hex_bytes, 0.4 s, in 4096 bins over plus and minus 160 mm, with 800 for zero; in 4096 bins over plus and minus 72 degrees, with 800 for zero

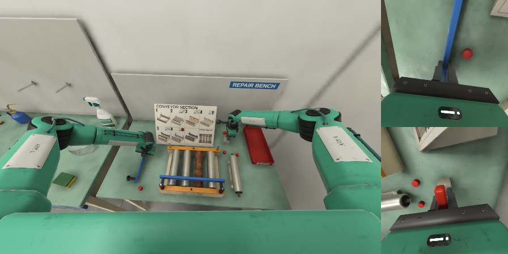R 268 746 539, 0 100 0, 7 0 100, 15. L -315 784 414, -36 93 3, 93 36 -6, 11. Base. Camera 1673, 0 76 65, 100 0 0

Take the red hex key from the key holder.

800800800800800800FFD7FE822861800800800FFF800800800
